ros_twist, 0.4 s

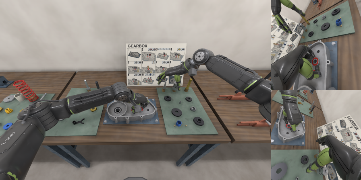R 585 -197 122, 0 0 -100, 50 87 0, 96, tips 15 -12 123, 21 106 124, 4 106 125, -13 107 122, -28 104 102. L 482 -29 21, -1 1 -100, -58 81 2, 18, tips 17 -24 107, 17 -69 107, 6 -45 64, -10 -42 57, -21 -41 52. Base. Head 0 43. Camera 106 -1 535, 73 0 -68, 0 -100 0

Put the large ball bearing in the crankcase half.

right_twist: {linear: {x: 0.000, y: 0.000, z: 0.000}, angular: {x: 0.00, y: 0.00, z: 0.00}}
right_gripper: {position: 0.096}
right_thumb: {thumb_x: 0.000, thumb_y: 0.000, thumb_z: 0.000}
right_index: {index_x: 0.000, index_y: 0.000, index_z: 0.000}
right_middle: {middle_x: 0.000, middle_y: 0.000, middle_z: 0.000}
right_ring: {ring_x: 0.000, ring_y: 0.000, ring_z: 0.000}
right_little: {little_x: 0.000, little_y: 0.000, little_z: 0.000}
left_twist: {linear: {x: 0.003, y: 0.001, z: -0.003}, angular: {x: 0.00, y: 0.00, z: 0.00}}
left_gripper: {position: 0.003}
left_thumb: {thumb_x: 0.000, thumb_y: 0.000, thumb_z: 0.000}
left_index: {index_x: 0.000, index_y: 0.000, index_z: 0.000}
left_middle: {middle_x: 0.000, middle_y: 0.000, middle_z: 0.000}
left_ring: {ring_x: 0.000, ring_y: 0.000, ring_z: 0.000}
left_little: {little_x: 0.000, little_y: 0.000, little_z: 0.000}
cmd_vel: {linear: {x: 0.000, y: 0.000}, angular: {z: 0.000}}
head: {pan: 0.00, tilt: 0.00}
